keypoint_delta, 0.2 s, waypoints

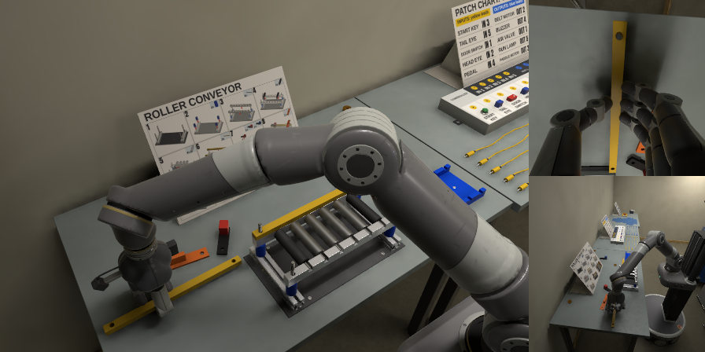R -240 804 496, -2 100 2, -54 -3 84, 12, tips 0 -20 175, 30 15 178, 0 15 177, -30 16 178. Base. Camera 1635, -1 67 74, 100 1 0

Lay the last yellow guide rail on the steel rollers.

R500488500493499510506500490t500528486i500484493m500486494r500485494 B500500500
